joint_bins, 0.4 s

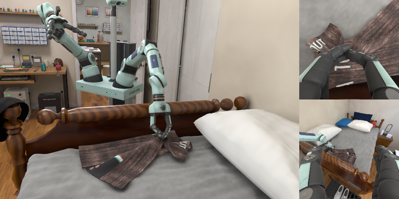R joints -10 52 55 51 -37 54 44, 710 242 1450, 30 87 -39, 94 -33 0, 152, tips 0 -92 177, 15 91 178, -15 91 178. L joints 41 43 -1 64 -32 45 89, 622 778 974, 28 26 -92, 69 -72 1, 0, tips 0 -2 174, 15 -5 179, -15 -21 175. Torso joints 578. Camera 1598 1186 1526, -85 -42 -32, -46 89 5

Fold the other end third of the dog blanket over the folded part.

128 128 128 128 128 128 128 255 128 128 128 128 128 128 128 128 128 128 135 129 122 124 161 102 0 128 128 128 128 128 128 128 128 128 128
